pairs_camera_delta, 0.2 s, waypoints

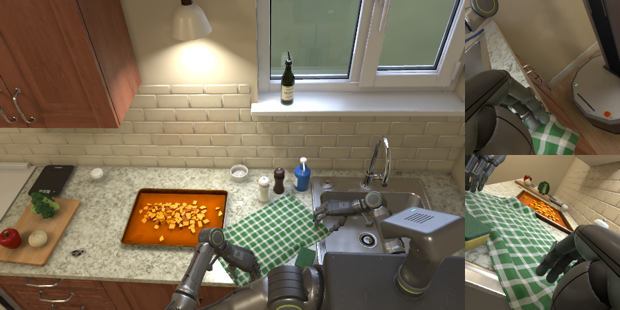R 399 311 1612, -33 71 62, -92 -38 -5, 50, tips 17 21 148, 25 90 150, 5 90 149, -15 90 145, -33 93 130. L 42 485 1466, 7 73 68, -97 -10 21, 42, tips 17 -25 148, 25 -86 150, 4 -86 149, -15 -86 145, -33 -88 130. Camera 2292, -7 -73 -68

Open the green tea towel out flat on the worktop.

R: position x=-1 y=-18 z=-17 grip=-1 thumb thumb_x=+0 thumb_y=+1 thumb_z=+0 index index_x=+0 index_y=+0 index_z=+0 middle middle_x=+0 middle_y=+0 middle_z=+0 ring ring_x=+0 ring_y=+0 ring_z=+0 little little_x=+0 little_y=+0 little_z=+0 | L: position x=-1 y=-19 z=-18 grip=+1 thumb thumb_x=+0 thumb_y=+0 thumb_z=+0 index index_x=+0 index_y=-1 index_z=+0 middle middle_x=+0 middle_y=+1 middle_z=+0 ring ring_x=+0 ring_y=+0 ring_z=+0 little little_x=+0 little_y=+0 little_z=+0
